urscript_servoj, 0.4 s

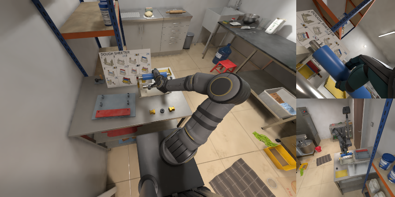R joints 65 34 67 129 15 -39 -42, 566 -10 184, 57 -3 -82, 82 -2 57, 37, tips 13 14 105, 19 63 105, 4 64 106. Torso joints 583. Base. Head -11 55. Camera 11 145 704, 56 -11 -82, -19 -98 0
servoj([1.1264, 0.5950, 1.1728, 2.2459, 0.2700, -0.6853, -0.7393])
rq_move(139)
set_thumb([0.013, 0.014, 0.105])
set_index([0.019, 0.063, 0.105])
set_middle([0.004, 0.064, 0.106])
set_torso([0.583])
set_base([0.000, 0.000, 0.0000])
set_head([-0.1902, 0.9605])

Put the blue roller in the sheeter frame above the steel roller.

servoj([1.0558, 0.6689, 1.0996, 2.2472, 0.2284, -0.7671, -0.7582])
rq_move(186)
set_thumb([0.016, 0.050, 0.092])
set_index([0.017, 0.041, 0.098])
set_middle([0.004, 0.050, 0.101])
set_base([0.000, 0.000, -0.0001])
